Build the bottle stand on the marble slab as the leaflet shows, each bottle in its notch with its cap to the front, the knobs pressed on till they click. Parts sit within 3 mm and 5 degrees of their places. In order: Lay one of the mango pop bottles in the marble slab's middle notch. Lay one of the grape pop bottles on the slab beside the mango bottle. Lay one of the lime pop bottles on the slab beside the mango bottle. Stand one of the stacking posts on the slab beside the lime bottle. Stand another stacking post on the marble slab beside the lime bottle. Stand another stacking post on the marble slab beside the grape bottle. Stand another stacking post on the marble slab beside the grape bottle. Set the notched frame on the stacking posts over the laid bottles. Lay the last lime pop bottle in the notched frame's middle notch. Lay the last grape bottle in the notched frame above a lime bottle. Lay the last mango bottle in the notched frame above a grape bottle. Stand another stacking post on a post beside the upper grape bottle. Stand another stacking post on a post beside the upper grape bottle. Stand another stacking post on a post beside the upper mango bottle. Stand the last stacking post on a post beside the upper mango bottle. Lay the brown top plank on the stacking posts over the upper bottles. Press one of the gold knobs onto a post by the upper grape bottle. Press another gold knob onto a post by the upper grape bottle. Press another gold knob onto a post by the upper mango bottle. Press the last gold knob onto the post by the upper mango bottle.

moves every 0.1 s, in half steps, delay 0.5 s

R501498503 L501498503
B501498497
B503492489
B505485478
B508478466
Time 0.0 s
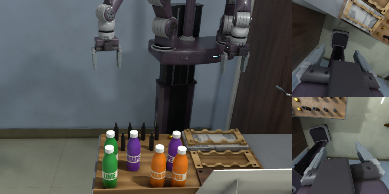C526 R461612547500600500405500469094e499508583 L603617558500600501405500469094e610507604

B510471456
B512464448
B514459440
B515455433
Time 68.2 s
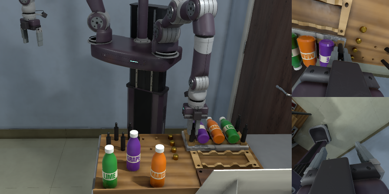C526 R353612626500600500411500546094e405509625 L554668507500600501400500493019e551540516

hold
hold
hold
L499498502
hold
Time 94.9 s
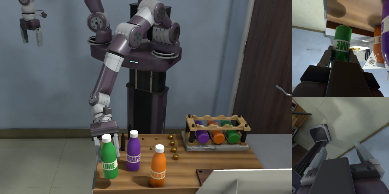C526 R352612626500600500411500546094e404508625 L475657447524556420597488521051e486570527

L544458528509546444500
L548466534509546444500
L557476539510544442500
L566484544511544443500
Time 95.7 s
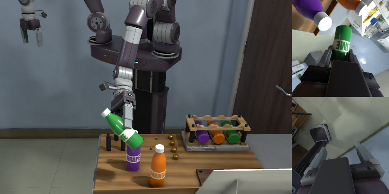C526 R352612626500600500411500546094e404508625 L487635456506554416548425455051e499543534

L602514569520544450500
L605512573519542453500
L605512573520540456500
L606512571519538460500
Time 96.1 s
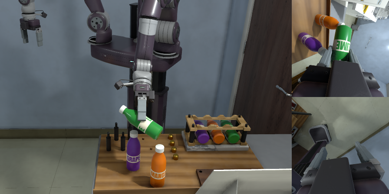C526 R352612626500600500411500546094e404508625 L503634468502562422494422438051e510534538

Re500502500 L606512571517534465500e569484507
L603510572516532469500
L604510570513530471500
L606510571511528472500
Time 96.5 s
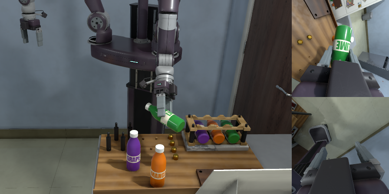C526 R353612626500600500411500546094e404508625 L522636481501572430452439437051e523528542

L606510571508528473500
L604510570506528473500
L599508566504528474500
L588508561503528476500
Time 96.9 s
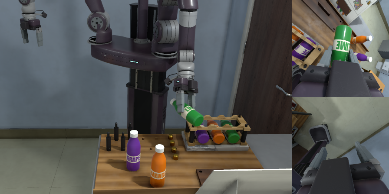C526 R353612626500600500411500546094e404508625 L547639499502580440420466452051e539524546

L569516547503528478500
L549526532502526482500
L524530516502518488500
L507528504
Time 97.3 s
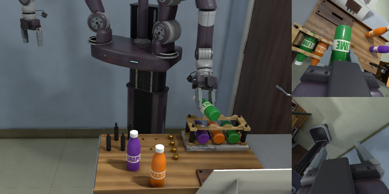C526 R353612626500600500411500546094e404508625 L569641514503582443406484471051e555525554

L500516500
L500504500498500499500
hold
hold
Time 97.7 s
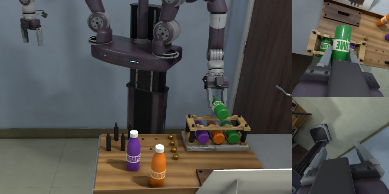C526 R353612626500600500411500546094e404508625 L582646523503582443400498492051e567529561

L499508502
L497518501503500499500
L497518501
L497516501
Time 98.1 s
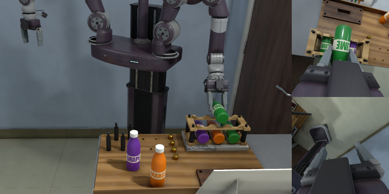C526 R353612626500600500411500546094e404508625 L582649523503582443400499494051e569533561

L500514500
L500514500500500500515
L499508502500500500504
hold
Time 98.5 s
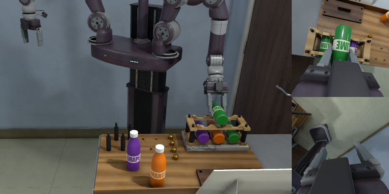C526 R353612626500600500411500546094e404508625 L582651523503582443400500494051e570535560

hold
hold
hold
hold
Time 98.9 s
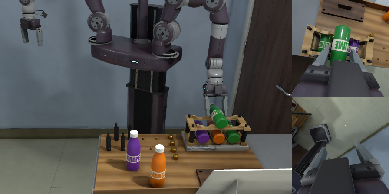C526 R353612626500600500411500546094e404508625 L581656523503583444400500494061e571538560

hold
hold
L499500497
hold
L500500500
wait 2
L500476500
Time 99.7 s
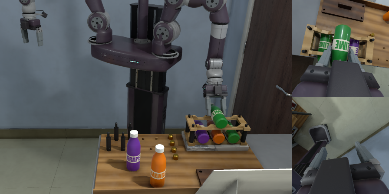C526 R353612626500600500411500546094e404508625 L581656523504583444400500494055e571538560

L496450499499502502500
L484434491495520503500
L467432479492540506500
L440458458491552510500
L415490438490556512500
L402506425488560511500
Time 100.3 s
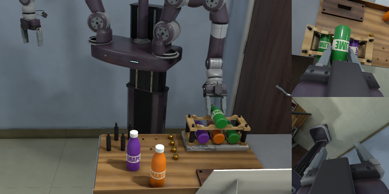C526 R353612626500600500411500546094e404508625 L581654523504583444400500494055e570537560

L395512421488562513516
L392512424488560513500
L391512426486560512500
L393512427486560512500
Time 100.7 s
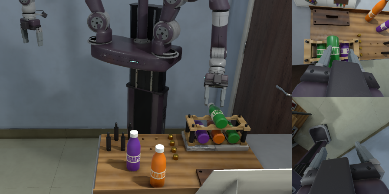C526 R353612627500600500411500546094e404508625 L574641518486580441402497519055e568527559

L394512429488560511500
L396512430488560511500
L399512433486558510500
L410510440488552511500
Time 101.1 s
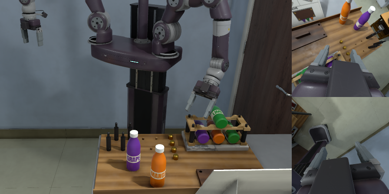C526 R353612626500600500411500546094e404508625 L555643503458574447417492556071e567533542

L426508450491544510500
L448506465492532506500
L467502479494520505500
L483500493
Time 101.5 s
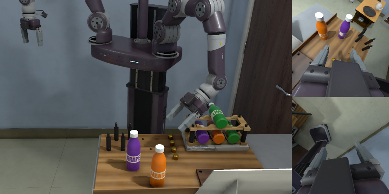C526 R353612626500600500411500546094e404508625 L528647485429564470456494590071e558544524

L496500499497502501500
L499498502
hold
L497502501
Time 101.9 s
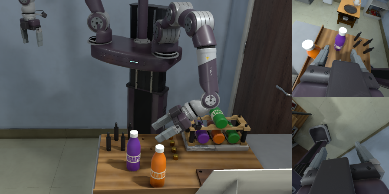C526 R353612626500600500411500546094e404508625 L512649474419558492489498599071e549554512

L485516500
L473530500
L458546500500498500500
L450556499
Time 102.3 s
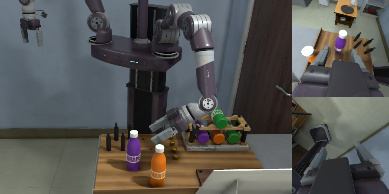C526 R353612626500600500411500546094e404508625 L510649473418557495493500600071e547556511

L451556497
L456550499
L465538499
L477526499
